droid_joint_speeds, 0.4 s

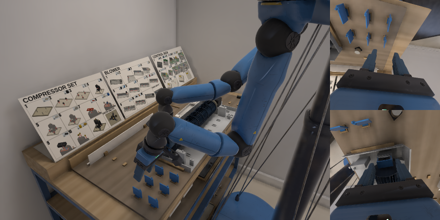R joints -54 46 46 0 -93 144, 437 274 103, 0 0 -100, 100 -1 0, 58. L joints 54 6 118 14 -108 -48, 367 519 150, 33 7 -94, -1 100 8, 46. Torso joints 729. Base. Camera -1 909 666, 50 -73 -46, -83 -56 -2

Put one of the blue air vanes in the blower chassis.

[0.00, 0.00, 0.01, 0.00, -0.01, 0.00, 0.38, 0.00, -0.09, -0.18, -0.01, 0.26, -0.06, 0.51, 0.085, 0.000, 0.000, 0.000]
